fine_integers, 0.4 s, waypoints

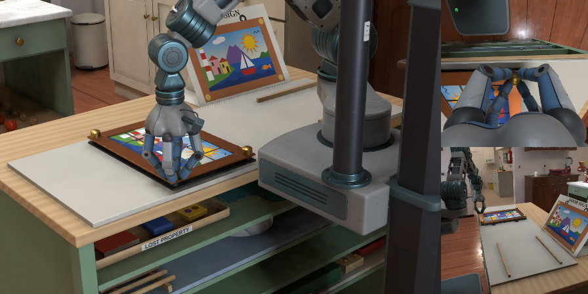R 330 268 849, 0 0 -100, 73 69 0, 19, tips 0 -19 157, 20 0 156, 0 19 157, -19 0 156. Base. Camera -838 1086 1493, 72 -58 -38, -64 -77 -2
32952,26837,84869,12413,28847,-46,1945,0,-1934,15667,1965,0,15640,0,1910,15676,-1902,0,15648,0,0,0

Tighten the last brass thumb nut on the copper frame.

32861,26896,84941,24647,19503,27,459,0,-1079,15278,728,0,15048,0,535,14984,-607,0,15033,-4,1,2
